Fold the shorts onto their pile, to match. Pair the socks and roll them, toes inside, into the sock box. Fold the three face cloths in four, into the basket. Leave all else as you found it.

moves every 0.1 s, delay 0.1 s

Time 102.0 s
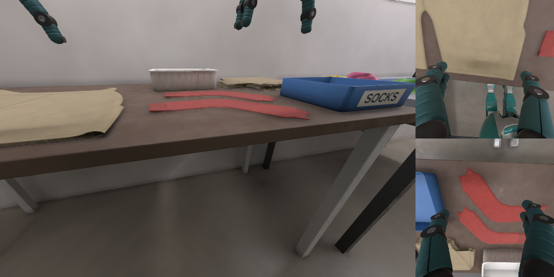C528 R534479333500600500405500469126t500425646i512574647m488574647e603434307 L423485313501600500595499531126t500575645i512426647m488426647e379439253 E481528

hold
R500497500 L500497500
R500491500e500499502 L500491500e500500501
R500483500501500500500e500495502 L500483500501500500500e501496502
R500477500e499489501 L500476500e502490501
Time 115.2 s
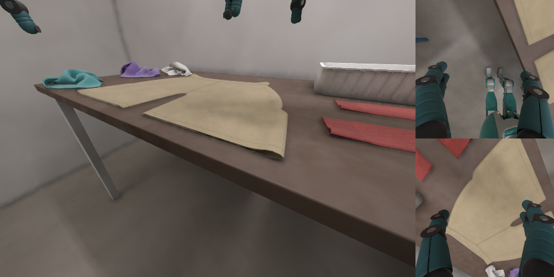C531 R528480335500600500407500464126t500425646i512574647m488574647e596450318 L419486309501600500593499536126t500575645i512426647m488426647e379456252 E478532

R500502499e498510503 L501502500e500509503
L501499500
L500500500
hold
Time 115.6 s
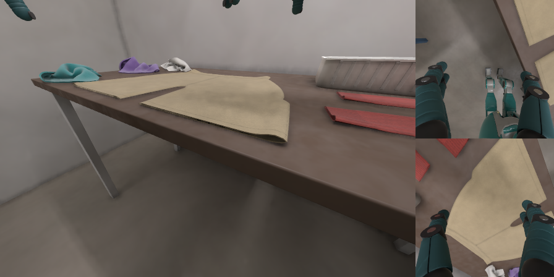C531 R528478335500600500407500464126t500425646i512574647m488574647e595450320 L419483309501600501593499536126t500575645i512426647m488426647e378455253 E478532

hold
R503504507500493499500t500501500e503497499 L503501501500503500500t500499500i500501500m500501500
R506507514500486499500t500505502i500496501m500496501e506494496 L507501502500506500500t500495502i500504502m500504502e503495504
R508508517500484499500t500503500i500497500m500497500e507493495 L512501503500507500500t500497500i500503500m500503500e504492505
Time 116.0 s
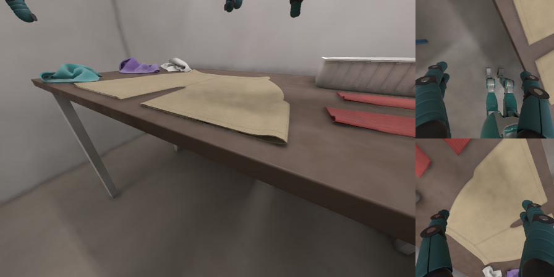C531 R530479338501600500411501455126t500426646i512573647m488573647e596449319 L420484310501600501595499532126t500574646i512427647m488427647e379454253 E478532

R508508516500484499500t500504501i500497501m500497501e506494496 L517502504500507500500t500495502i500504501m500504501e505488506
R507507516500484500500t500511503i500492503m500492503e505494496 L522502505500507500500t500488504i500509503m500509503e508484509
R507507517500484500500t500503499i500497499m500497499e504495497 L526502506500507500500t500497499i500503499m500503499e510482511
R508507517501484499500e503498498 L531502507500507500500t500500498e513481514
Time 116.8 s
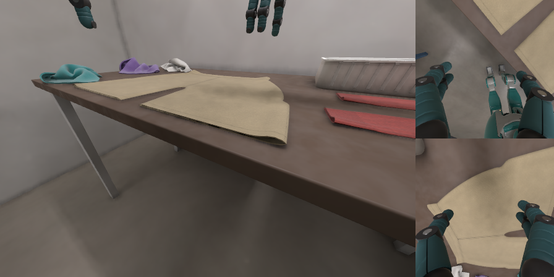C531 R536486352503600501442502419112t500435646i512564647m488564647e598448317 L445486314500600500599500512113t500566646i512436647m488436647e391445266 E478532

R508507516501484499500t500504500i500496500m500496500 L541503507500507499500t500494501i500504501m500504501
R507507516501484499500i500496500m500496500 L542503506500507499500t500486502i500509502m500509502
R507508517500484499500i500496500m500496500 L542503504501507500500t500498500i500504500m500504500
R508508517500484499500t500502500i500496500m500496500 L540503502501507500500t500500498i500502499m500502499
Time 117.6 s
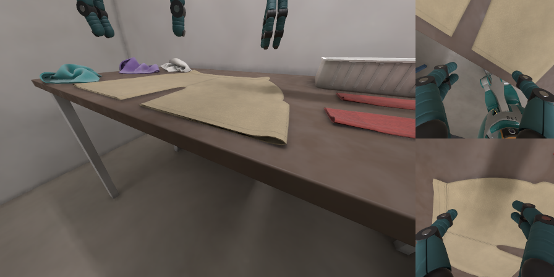C531 R543492366505600502487503401097t500441646i512555647m488555647e597451318 L480488316500600500600500490096t500558646i512445647m488445647e415445281 E478532

R507507516500484499500t500507500i500495500m500495500 L528504492500507499500t500493500i500503500m500503500
R507508516500484499500t500503500i500495500m500495500 L525504490500507500500t500499500
R508508517501484499500t500506500i500495500m500495500 L524506488500507500500t500498500i500504500m500504500
R508507517501484500500t500502500i500495500m500495500 L525508486500507500500t500498500i500504500m500504500
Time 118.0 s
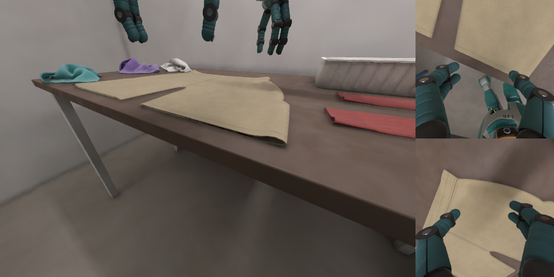C531 R547495373505600504511503401086t500446646i512550647m488550647e596452319 L491490312500600500598500480089t500554646i512448647m488448647e423446284 E478532

R507507516500484500500t500506499i500495500m500495500 L527510485500507500500i500505500m500505500
R507507516500484499500t500500499i500498500m500498500 L528511485500507500500t500497500i500504500m500504500
R508507516501484499500t500507500i500493500m500493500 L528513485500507500500t500497500i500505500m500505500
R507507516501484499500t500503500i500496500m500496500 L527513486500507499500t500497500i500505500m500505500
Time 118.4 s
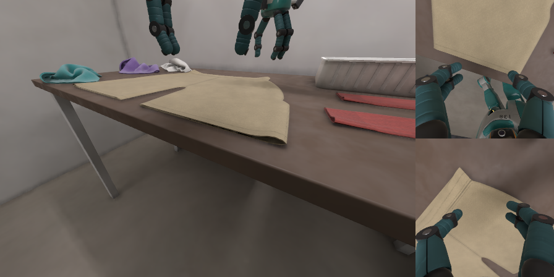C531 R550498380505600505535503406078t500450645i512546647m488546647e594454320 L503495305500600500595500470081t500550646i512453647m488453647e431448286 E478532

R507508516500484499500t500504500i500495500m500495500 L527514486500507499500t500493500i500505500m500505500
R507507517500484499500t500503500i500497500m500497500 L526514486500507500500t500497500i500505500m500505500
R508507517501484499500t500503500i500495500m500495500 L525514486500507500500t500493500i500505500m500505500
R508507516501483499500t500503500 L523513488500508500500t500498500i500505500m500505500
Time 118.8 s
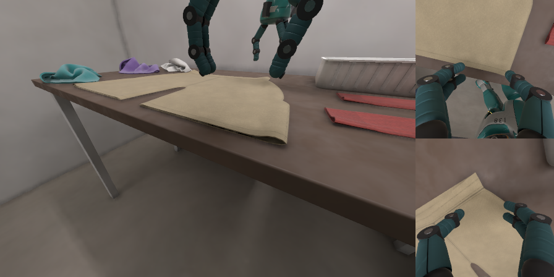C531 R553502388505600506556502417068t500455646i512540647m488540647e591455322 L514501299500600500592500460070t500545646i512458647m488458647e441451288 E478532

R508507516500484499500t500505500i500495500m500495500 L520512489500507500500t500496500i500504500m500504500
R507507517500484499500t500505500 L517510491500507500500
R507507517501484499500t500505500i500495500m500495500 L514508493500507499500t500495500i500505500m500505500
R508508516501484499500t500505500 L510506495500507499500t500495500i500505500m500505500
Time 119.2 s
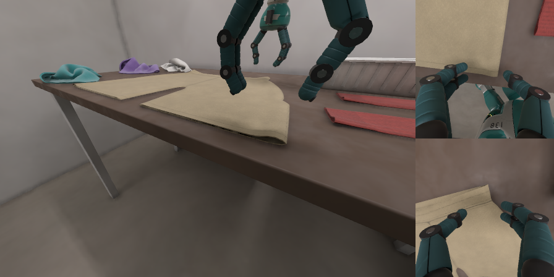C531 R557505395504600507575501433058t500460646i512536647m488536647e587457324 L522506295500600500587500450062t500541646i512463647m488463647e447453288 E478532

R507507515500485499500t500505500 L505504497500506500500t500495500
R504504509500491499500t500502500 L502502498500504500500t500495500
R501501503t500508499i500493499m500493499 Lt500495499i500504499m500504499
R501500500501499500500t500503500i500498500m500498500 Lt500490498i500508498m500508498
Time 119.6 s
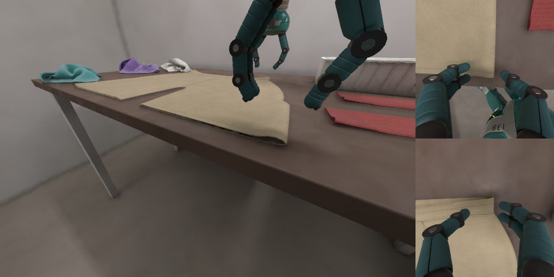C531 R559507399504600507583500445050t500465645i512532647m488532647e584457325 L523507294500600500583500445052t500535646i512467647m488467647e449454288 E478532

Rt500501500i500501500m500501500 Lt500499500i500501500m500501500
Li500498501m500498501
Li500496501m500496501
R499503500499501500500 L500503499
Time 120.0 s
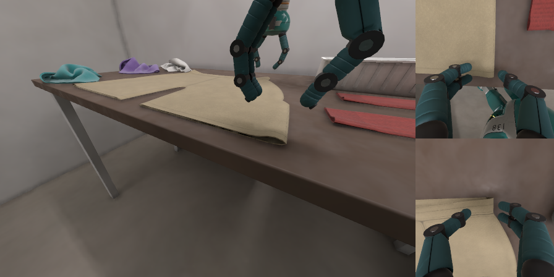C531 R559507399504600508584501445049t500466645i512533647m488533647e585457325 L523507294500600500583500445048t500534645i512468647m488468647e449454288 E478532

R498507500498501501500 L499507498
R497512499498500501500 L498512497
R498516498498500501500 L497515497
R498516498498500501500 L498516497
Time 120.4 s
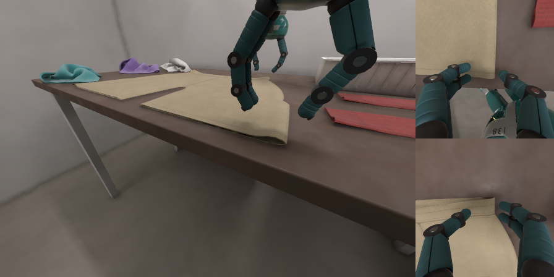C531 R558511398503600505583500444049t500466645i512533647m488533647e583459325 L523511293500600500583500445050t500534645i512467647m488467647e448456288 E478532

R498514499498500501500 L498514498
R499511499 L499512499
R500509499 L500509500
R500507500 L500507500
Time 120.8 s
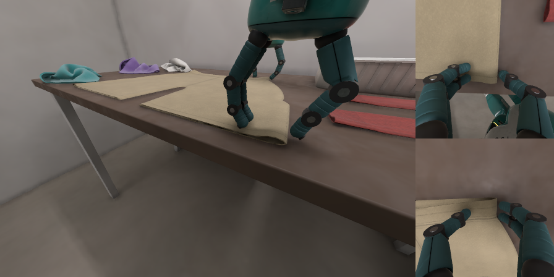C531 R557516398502600503583500444049t500466645i512533647m488533647e583462326 L522516292500600500583500445050t500534645i512467647m488467647e447459288 E478532

R500505500 L500505500
R500503500
hold
hold
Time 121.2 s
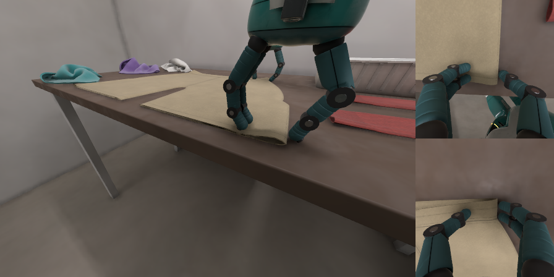C531 R557517398502600504583500444049t500466645i512533647m488533646e583462326 L522517292499600501584501445050t500534645i512467646m488467646e447459288 E478532

R499502501t500502500i500498500m500499500 L499504500t500498499i500501500m500501500
R498502502t500507499i500495499m500495499 L499504501t500492499i500505500m500505500
R498502502t500514497i500489498m500489498 L498504501t500499500i500500501m500500501
R498502502t500522493i500483496m500482496 L498504501t500491498i500507499m500507499
R498502501t500523493i500482496m500482496 L498504501t500483495i500514497m500514497
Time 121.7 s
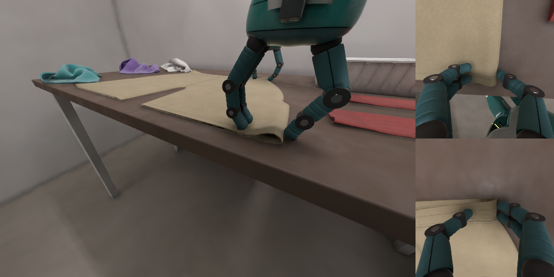C531 R557518398502600503583500445035t500474644i512526645m488527645e582462326 L521517293499600501583501445043t500530645i512470646m488470646e447459288 E478532

R498502501t500518494i500485496m500484496 L498504501t500477492i500518496m500518496
R499501502t500509498i500491498m500490498 L498503501t500481493i500517496m500516496
R499500502t500502501i500497500m500496500 L498502501t500487496i500513497m500513498
R498500502t500496503i500501502m500501502 L498501500t500495500i500508499m500507499
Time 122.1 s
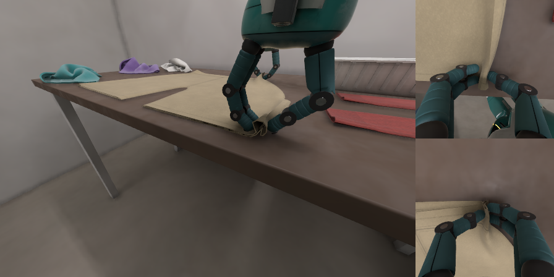C531 R556518399502600503583500445002t500492639i512511642m488512642e580463326 L520518294500600501584500445005t500508638i512487642m488486642e445460288 E478532

R497500502t500491505i500505503m500505503 L498500500t500500503i500503501m500504501
Rt500488505i500508503m500507503 L498501501t500502504i500501502m500501502
R498501501t500488505i500507503m500507503 L498501501t500504504i500499502m500500502
Rt500489504m500506502 L498501501t500504503i500498502m500499502
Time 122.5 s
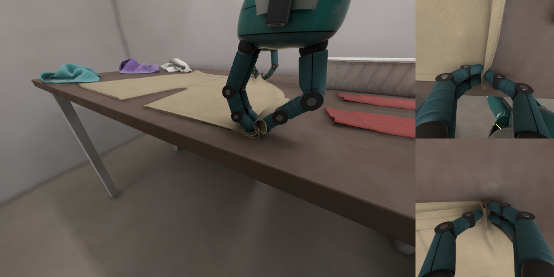C531 R555518399502600503583500444014t500485643i512517645m488517645e579462327 L520517294500600500583500445002t500508641i512489643m488489643e445460288 E478532

Rt500491503 Lm500498502
Rt500492503m500504501 Lt500503502
Rt500493502 Lt500503502i500497502m500497502
Rt500493502
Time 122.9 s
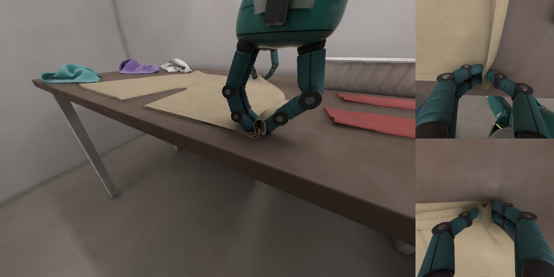C531 R555517400502600504583501444023t500480645i512520647m488521647e579462327 L520517294500600500583500445006t500512644i512489644m488489644e445460288 E478532

hold
Rm500501500
Rm500500501 Lm500497502
Rm500499500 Lt500501501
Rt500501501i500495500m500496500 Lt500499500i500498501m500498501
R499504501t500505500m500494499 Lt500492497i500504499m500503499
